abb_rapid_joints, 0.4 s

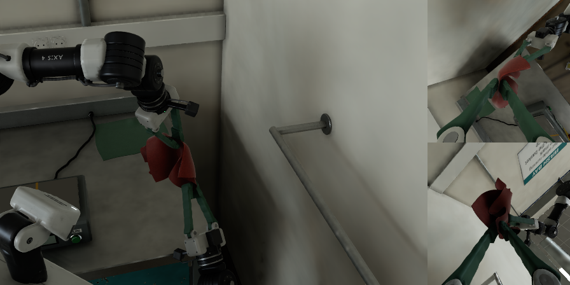R joints 85 22 -91 90 61 19 -94, 640 19 1066, 43 57 70, -90 26 34, 2. L joints 170 9 -106 83 -78 23 -111, 661 73 1178, 40 -4 -92, -91 8 -40, 3. Torso joints 328. Camera -129 -471 1878, 70 39 -59, 49 -87 2
T_ROB_R: MoveAbsJ [84.9,21.8,-91.2,90.3,60.5,18.8,-94.5], vmax, fine, tool0;
T_ROB_R: g_MoveTo 1.7;
T_ROB_L: MoveAbsJ [169.9,9.0,-106.1,82.6,-78.1,23.4,-111.1], vmax, fine, tool0;
T_ROB_L: g_MoveTo 2.9;
Set_torso [327.7];

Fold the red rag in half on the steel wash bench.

T_ROB_R: MoveAbsJ [86.8,25.2,-90.7,100.8,56.8,7.5,-86.5], vmax, fine, tool0;
T_ROB_R: g_MoveTo 0.0;
T_ROB_L: MoveAbsJ [169.7,10.8,-106.4,83.7,-76.1,21.4,-113.7], vmax, fine, tool0;
T_ROB_L: g_MoveTo 5.0;
